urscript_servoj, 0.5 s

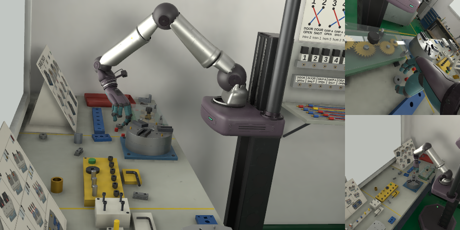R joints 9 54 -21 83 -147 -84 12, 467 -121 34, 0 0 -100, -58 81 0, 43, tips 15 18 124, 24 76 125, 6 76 125, -10 40 66, -22 39 59. Torso joints 704. Base. Camera 741 1627 631, -26 -92 -30, -97 23 11
servoj([0.1585, 0.9390, -0.3690, 1.4403, -2.5691, -1.4640, 0.2128])
rq_move(142)
set_thumb([0.015, 0.018, 0.124])
set_index([0.024, 0.076, 0.125])
set_middle([0.006, 0.076, 0.125])
set_ring([-0.010, 0.040, 0.066])
set_little([-0.022, 0.039, 0.059])
set_torso([0.704])
set_base([0.000, 0.000, 0.0000])

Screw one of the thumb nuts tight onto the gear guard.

servoj([0.1747, 0.9768, -0.3451, 1.4332, -2.5694, -1.4284, 0.2071])
rq_move(143)
set_ring([-0.010, 0.041, 0.066])
set_little([-0.022, 0.040, 0.058])
set_torso([0.705])
